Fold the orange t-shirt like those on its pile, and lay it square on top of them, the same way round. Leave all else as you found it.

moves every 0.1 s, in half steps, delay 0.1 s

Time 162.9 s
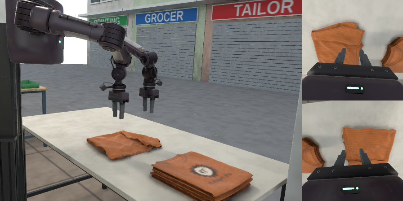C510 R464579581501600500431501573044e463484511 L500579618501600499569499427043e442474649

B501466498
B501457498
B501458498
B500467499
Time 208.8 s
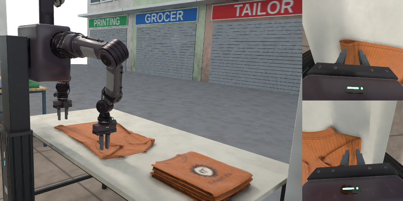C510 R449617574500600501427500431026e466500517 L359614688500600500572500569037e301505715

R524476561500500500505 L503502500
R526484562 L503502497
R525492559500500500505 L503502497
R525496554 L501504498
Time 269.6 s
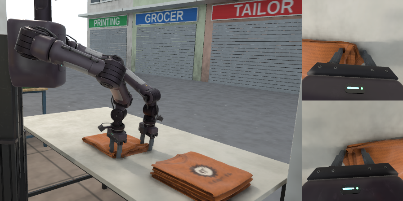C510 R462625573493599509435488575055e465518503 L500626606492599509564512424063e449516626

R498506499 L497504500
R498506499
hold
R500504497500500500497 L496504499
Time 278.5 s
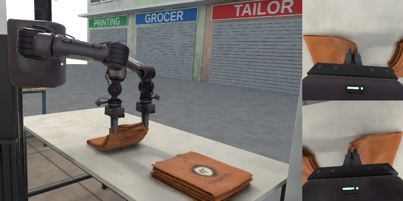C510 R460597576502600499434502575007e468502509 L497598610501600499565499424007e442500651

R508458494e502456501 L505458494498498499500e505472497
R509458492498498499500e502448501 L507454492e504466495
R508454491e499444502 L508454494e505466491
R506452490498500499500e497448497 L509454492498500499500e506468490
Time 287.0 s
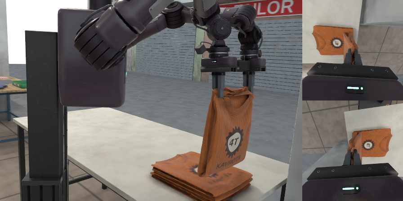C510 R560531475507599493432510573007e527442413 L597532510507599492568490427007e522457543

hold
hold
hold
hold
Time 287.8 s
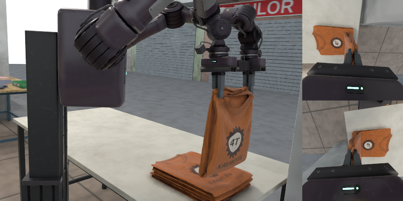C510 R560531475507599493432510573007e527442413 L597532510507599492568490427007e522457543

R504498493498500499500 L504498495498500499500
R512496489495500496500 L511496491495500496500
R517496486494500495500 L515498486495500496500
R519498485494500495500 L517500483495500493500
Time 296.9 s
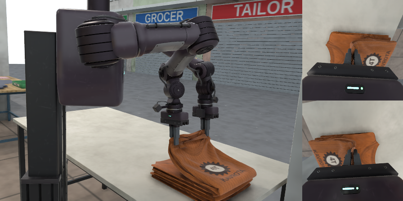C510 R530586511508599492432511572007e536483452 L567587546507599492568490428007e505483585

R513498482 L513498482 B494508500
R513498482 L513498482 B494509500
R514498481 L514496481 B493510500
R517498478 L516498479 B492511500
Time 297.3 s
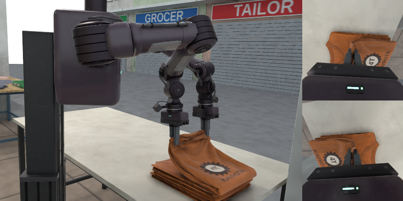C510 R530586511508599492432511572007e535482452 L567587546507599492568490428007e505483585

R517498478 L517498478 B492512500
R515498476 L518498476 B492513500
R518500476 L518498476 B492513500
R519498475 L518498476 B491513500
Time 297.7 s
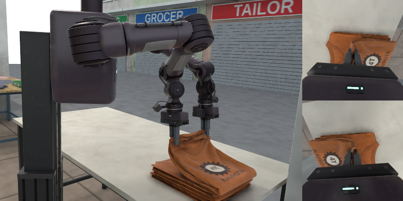C510 R530586511508599492432511572007e533482452 L567587546507599492568490428007e505484586

R518498473 L519498475 B491513500
R518498473e507492477 L519496472 B491513500
R521498473e506492478 L518496473 B491514500
R521498473e506494478 L519498475 B491514500
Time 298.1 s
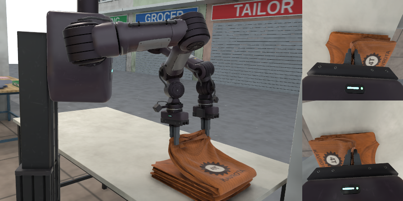C510 R530586511508599493432511572007e530481452 L567587546507599492568490428007e505485586

R519498475 L518498476 B491514500
R519500475 L519498475 B491513500
R518500473 L519498475 B491513499
R517498475 L519498475 B492513500
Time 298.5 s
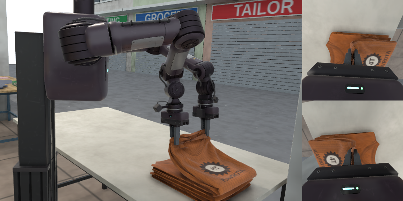C510 R530587511508599492432511572007e526479453 L567587546507599492568490428007e504486586

R518498476 L518498476 B492513500
R517498478 L516498479 B492512500
R516498479 L514498481 B492511500
R513498479 L514498481 B493510500
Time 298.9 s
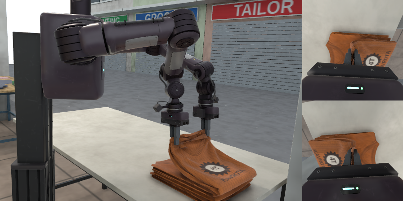C510 R530586512508599492432511572007e522479453 L567587546507599492568490428007e503487585

R511498481 L511498481 B494509500
R512498484 L510496482 B495508500
R510500485 L510498485 B495508500
R509498487 L509498487 B495507500
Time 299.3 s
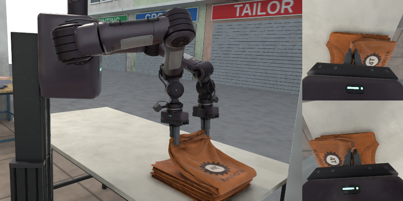C510 R530586511508599492432511572007e520479454 L567587546507599492568490428007e502487584

R506498490 L506498490 B496506500
R504498490 L504498493 B497504500
R504498490e500496497 L501498493 B498503500
Re499494502 L501498493 B499502500
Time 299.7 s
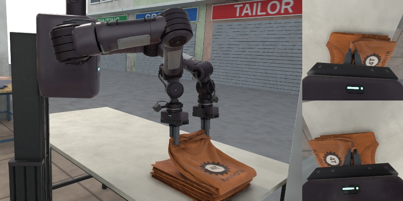C510 R530586512508599492432511572007e518478454 L567587547507599492568490428007e501488584

B499501500
R498500499
hold
hold
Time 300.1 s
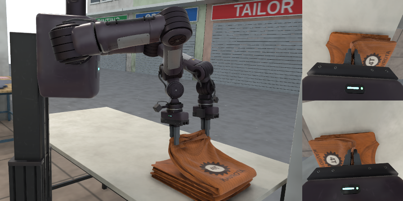C510 R530586512508599492432511572007e517477455 L567587546507599492568490428007e501488583

hold
R496504502498500499500 L493504502498500499500
R492510503 L488510505497500497500
R488514508497500497500 L485516508497500497500
R488516511497500495500 L486516509497500497500
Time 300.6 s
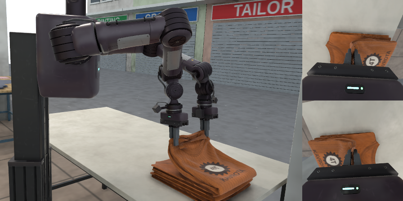C510 R530588512508599492432512572007e517478456 L566588547508599491568488428007e500489586

R486520509497500495500 L485518508495500496500
R485520508495500496500 L484518510495500493500
R485520508495500496500 L484520510495500493500
R484522510495500493500 L482520511495500496500
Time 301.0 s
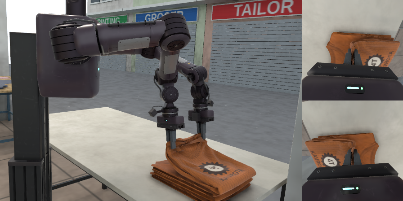C510 R527592514511599488432516572007e517481462 L564592549511599488568484428007e497491592

R485524511495500493500 L485520511495500496500
R486524509495498496500 L488520511494500495500
R486524509494498495500 L486524509494500495500
R488522511495500493500e495536524 L486524509495498493500
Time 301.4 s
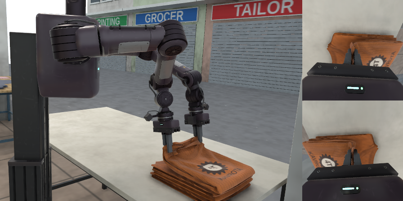C510 R524598517515598485433521571007e516486468 L561597552514598484567478429007e494494598

R488522508495500493500e494536522 L488522508495498493500
R488522505494500495500e493528526 L489520506494500495500
R489520506494500495500 L489518506494500495500
R490518505495500493500e490528521 L488520508494500495500
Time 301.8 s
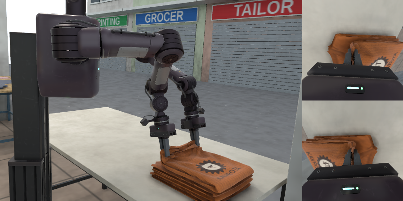C510 R522603519519596480434528570007e514492474 L559603554519596480566472430007e491497602

R490516505497500495500e493530515 L489518506494500495500
R492516503495500496500e492528512 L493514505497500495500
R495514503495500496500 L493512502498500496500
R496510502 L494510500497500497500
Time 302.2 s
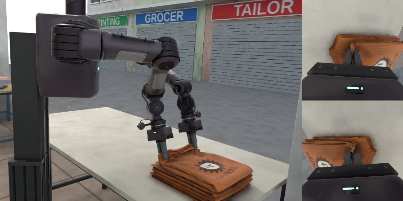C510 R521607521523595477435532569007e512498478 L557607556522595476565468431007e488500606

hold
hold
R497500497
hold
R497500497500500500507 L498500499500500500507
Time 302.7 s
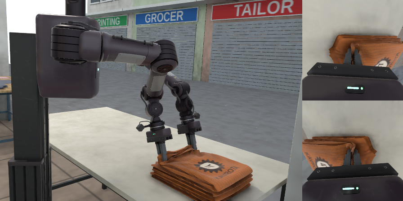C510 R520609521524594476435534568007e511500480 L557609556523594474564465432008e487501607

L497500500502500501500
R497498497503500503517 L496498499503500503517
R498496499506500505500 L497496497506500505500
R500496497508500507528 L501494496508500507521
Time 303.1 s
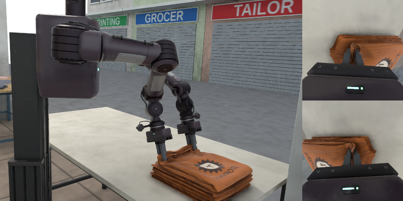C510 R520608522523595477435533568012e512500479 L556609556522595476565467431021e487501607

R500494494509500508500 L501492496509500508500
R498494496511500509513 L498494496509500508511
R498496496509500508500 L500496497509500508500
R498496496509500508508 L498496499511500509509
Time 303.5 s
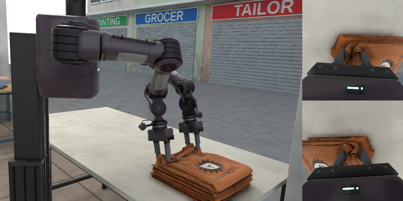C510 R520608521517597483433524570047e514498473 L557608556516597482567476429046e491499602

R500496497511500509500 L498496496511500509500
R503498497511500509506 L500496494509500508506
R501498496508500509500 L501496496509498508500
R498498496506500508500 L498498496509498508500
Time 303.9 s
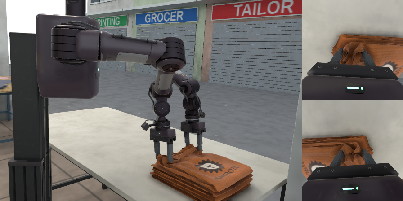C510 R521607521511599490432514572061e516498467 L557607555510599489568485428061e495499596

R498500496506500505500 L498498496506500505500
R500500497505502504500 L498498499505500504500
R498500499503500503500 L498498499
R497500497502500501505 L498500499502500501505
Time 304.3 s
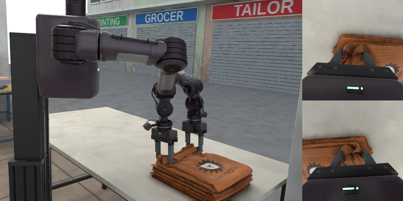C510 R521607521506600494432509572061e517498463 L557607555506600493569491428061e497499592

hold
L497498497
hold
R498498499500500500496 L497498497500500500505
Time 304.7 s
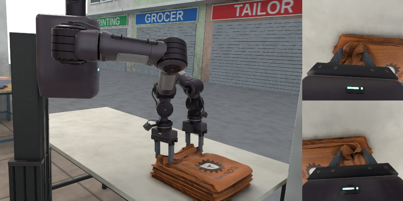C510 R521607520506600494432508572066e517498462 L557607555505600494569492428061e498499591

L497498497500500500496
hold
L498498499
hold
hold
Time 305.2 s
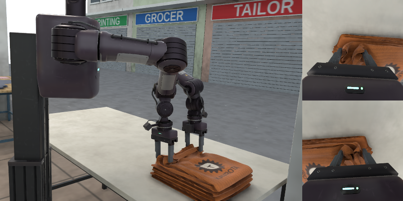C510 R521607521506600494432508572062e517498462 L557607555505600494569492428066e498499591

hold
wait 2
R498500496501500498504
R496500499 L496500499500500500504
R493500502502500501500 L493500502502500501500
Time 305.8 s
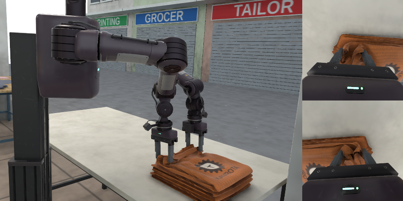C510 R521607520507600495432508572062e517498462 L557607555505600493569492428062e498499591

R491500508 L488502508
R487502512502500501497 L482502511502500501500
R483502517503500503500 L478502516502500501503e498492506
R482500521503500503496 L479500518503500503496e496492505
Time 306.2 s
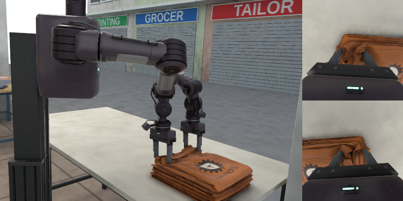C510 R519608523505600496431507573066e517499463 L555608557504600494569493428066e497499593

R482500521 L477498517
R479502521502500501500 L474500517502500501497
R476500522 L474500520504500501507
R476498522502500501500 L476500519
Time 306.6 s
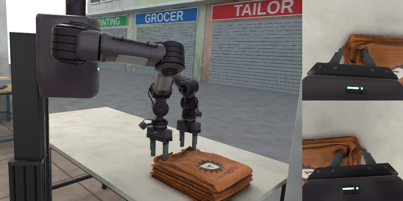C510 R515608528504600497431505573062e516500467 L550608562503600496569495428062e495497596

R479498521503500503504 L476498519502500501500
R480500523e493502518 L474498520502500501500
R479500521503500503500e493508520 L473500522503500503500
R476500522e493520508 L473500519
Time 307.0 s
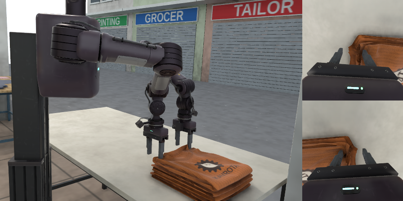C510 R511608534502600498431503573065e515502471 L545609567502600498569497428063e492496601

R479500521502500501497e492526509 L473500519502500501500
R480500523503500500500 L473500519503500503500
R479502521 L474500520
R479502521502500501500 L477498517
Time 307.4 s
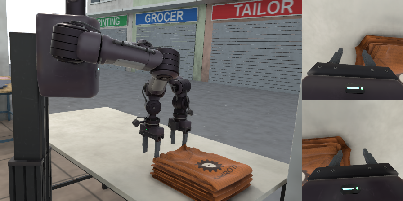C510 R506609539501600500431501573063e513506473 L539609572500600500569499427063e490495605

R480498520 L478496516
R481492518 L478492516
R483484514 L483486514
R486478509 L488478511
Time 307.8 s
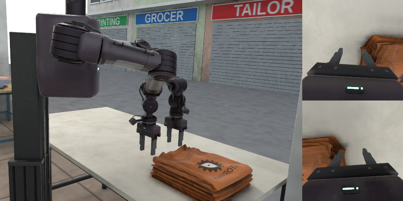C510 R502608544501600500431500573063e511507478 L535608576500600500569499428063e486494609

R492468503 L493468505
R497458497 L498458499
R502452491 L505452491
R507448485e511462488 L511446488
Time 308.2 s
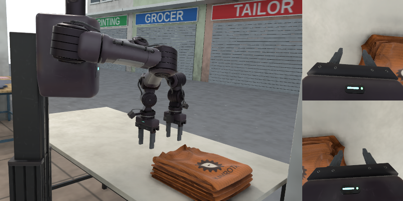C510 R501602545501600500431500573063e512504478 L534602577500600500569499427063e483491612

R511446478e512450484 L516446482
R516446472 L524446476
R522448466e515460465 L529448472
R524452463e513460461 L531452471
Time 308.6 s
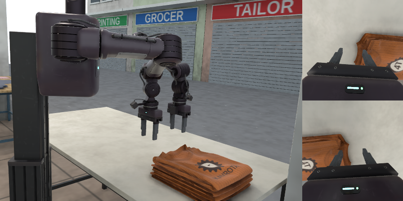C510 R504590541501600500431500573063e514495473 L538590574500600500569499428063e484485610

R526458464e508460467 L531456471e523482470
R522464466e504456471 L529462472e526480467
R518472470e503462476 L527470475e523484467
R515480476e501478480 L516482479
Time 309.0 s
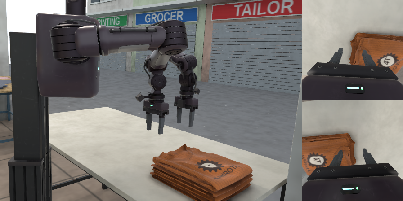C510 R510580533501600500431500573063e516485465 L546580567500600500569500427063e488481605

R512484484 L509486487
hold
L500498497
hold
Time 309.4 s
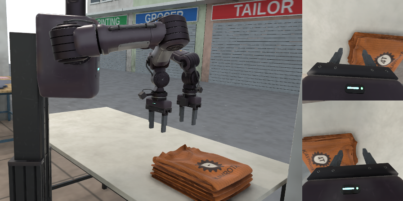C510 R512578530501600500431500573063e517481461 L548578565500600500569500428063e490480602

hold
R502500494500500500496 L501500493500500500496
R505504491500500500490 L505502488500500500490
R508508488 L506504484
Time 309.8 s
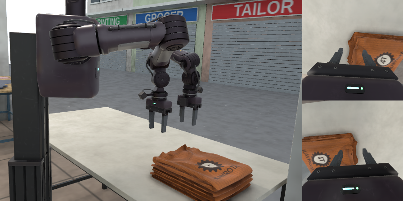C510 R513578530501600500431500573063e517481461 L549579564500600499569500428063e491480601

R511512488501500498483 L506508484500500500483
R513516488 L507514482
R513520488500500500493 L509520481500500500484
R513526488 L510526482
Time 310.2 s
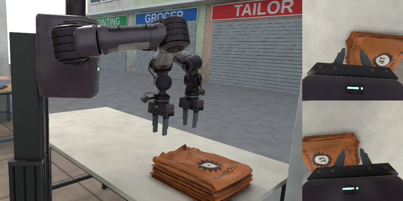C510 R515581527501600500431500573039e517483460 L551581561500600499569500428039e493481598

R513532485500500500492 L509530481500500500492
R515536486 L509536481
R515540486500500500492 L510540479501500498492
R513542485 L513542479
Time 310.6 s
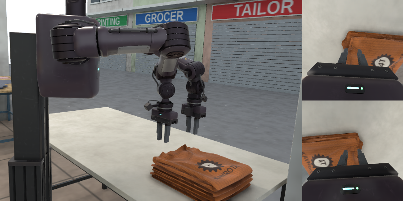C510 R519589525501600500431500573024e518487458 L554589557500600499569500428024e496486593

R513544485501500498493 L513544479500500500493
R512546486e502520501 L511544481
R511546488500500500494 L509544481500500497494
R511542488 L507544482500500497500
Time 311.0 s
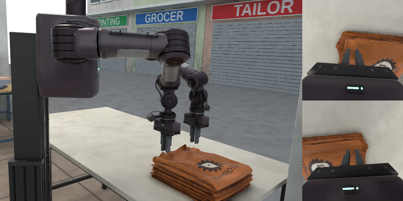C510 R522598522501600500431500573016e518492458 L556598554499600500569500428015e500493587

R511540488 L506544487
R509536489 L506536487
R507532492 L503530487
R504518495 L501516493
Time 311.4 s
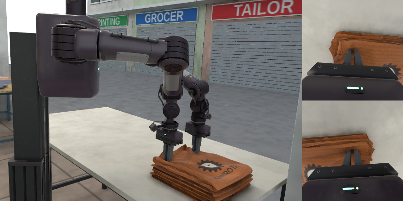C510 R525608520501600500431500573009e518497458 L559609550500600499569499428009e501499581

R500504497501500498497 L497504497500500500497
hold
hold
hold
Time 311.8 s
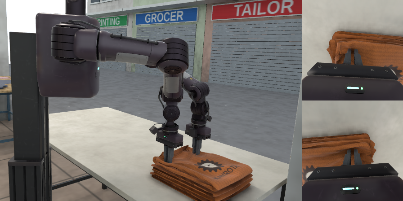C510 R525610520501600501431500573009e518499458 L559610550500600499569499428009e502501579

hold
R497498497500500500505
hold
L496498499500500500505
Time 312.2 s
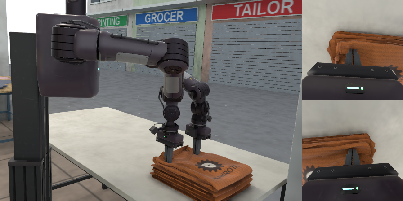C510 R525610520501600501431500573002e518499458 L559610549500600499569499427002e502501579

R498500499
hold
L498498499
L498498499500500500497
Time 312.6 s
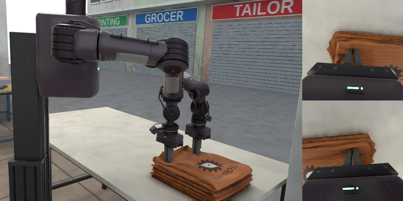C510 R525610520501600501431500573005e518499458 L559610549500600499569499427007e502501579

hold
hold
L497498500501500498508
hold
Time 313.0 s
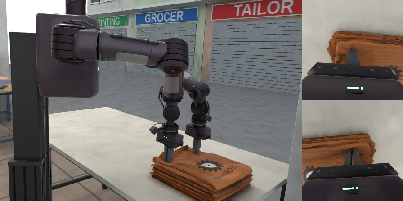C510 R525610520501600501431500573005e518499458 L559610549500600499569499427000e502501579

R497500500 L496498499500500500500
hold
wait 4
L498500499
R498500499
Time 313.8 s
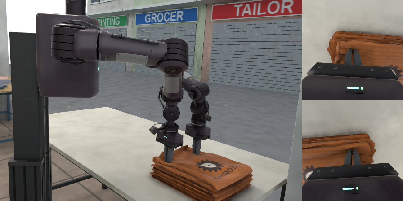C510 R525610520501600501431500573005e518499458 L559610549500600499569499427006e502501579

R498502499 L497502500
hold
L496502499
hold
